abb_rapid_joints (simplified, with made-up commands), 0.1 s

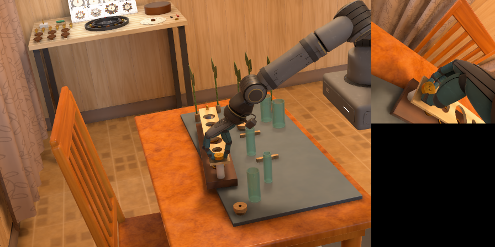R joints -62 64 -52 86 47 22 14, 582 196 112, 0 1 -100, 98 -21 0, 20, tips 12 23 104, 18 56 105, 3 54 104. Torso joints 578. Base. Camera 752 1483 845, -6 -90 -43, -99 12 -11
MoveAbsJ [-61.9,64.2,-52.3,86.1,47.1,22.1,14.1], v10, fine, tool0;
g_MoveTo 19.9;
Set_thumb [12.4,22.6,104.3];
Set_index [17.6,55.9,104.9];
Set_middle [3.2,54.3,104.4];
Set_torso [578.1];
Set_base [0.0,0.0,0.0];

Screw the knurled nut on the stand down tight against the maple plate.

MoveAbsJ [-66.7,73.3,-62.1,80.5,45.8,33.1,33.6], v400, fine, tool0;
g_MoveTo 4.7;
Set_thumb [15.1,33.5,101.5];
Set_index [17.7,49.5,103.3];
Set_middle [3.3,52.9,104.0];
Set_base [0.2,0.1,0.0];
